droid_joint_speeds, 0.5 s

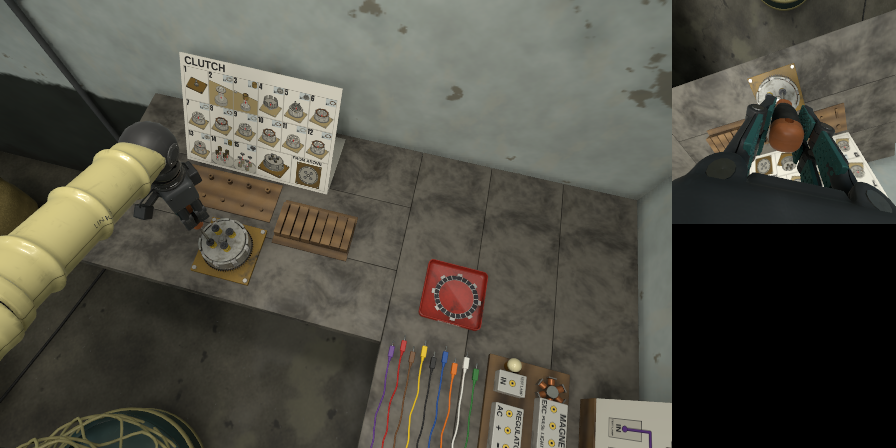R joints 154 3 11 91 -6 -64 36, 768 -146 269, 0 4 -100, 42 91 3, 31. Torso joints 480. Base. Camera 543 -580 1071, 37 17 -91, 41 -91 0

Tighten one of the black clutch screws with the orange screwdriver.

[0.07, -0.46, -0.47, 0.07, 0.68, 0.04, 1.59, 1.00, 0.000, 0.000, 0.000, 0.000]
